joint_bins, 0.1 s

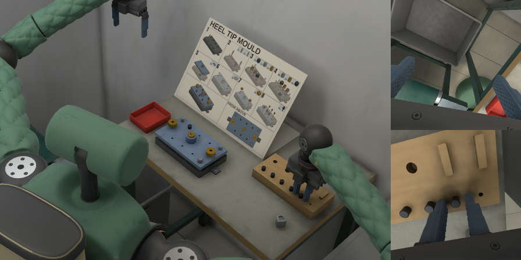R joints 100 71 -87 130 -80 97 -107, 567 -336 51, 0 0 -100, -24 -97 0, 26. L joints 93 57 -67 90 92 -115 34, 797 452 189, 0 0 -100, 0 -100 0, 110. Torso joints 455. Camera -594 -631 1283, 65 37 -66, 54 -84 6

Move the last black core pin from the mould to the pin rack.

130 128 130 127 131 131 128 59 128 128 128 128 128 128 128 255 128
